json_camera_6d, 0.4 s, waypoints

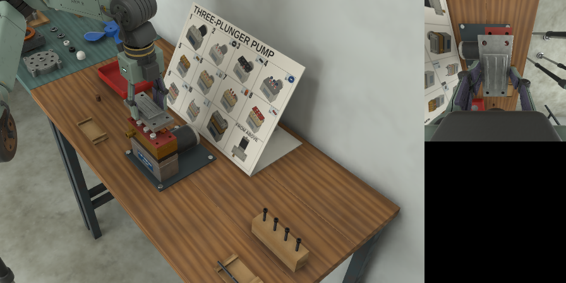R -151 -82 1024, 1 73 69, -78 44 -45, 56. Base. Camera 826, -1 -72 -69
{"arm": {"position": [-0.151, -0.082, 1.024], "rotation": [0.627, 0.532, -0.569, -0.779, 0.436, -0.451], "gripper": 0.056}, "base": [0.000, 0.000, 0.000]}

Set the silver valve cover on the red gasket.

{"arm": {"position": [-0.147, -0.062, 1.023], "rotation": [0.627, 0.529, -0.573, -0.779, 0.435, -0.451], "gripper": 0.046}, "base": [0.000, 0.000, 0.000]}
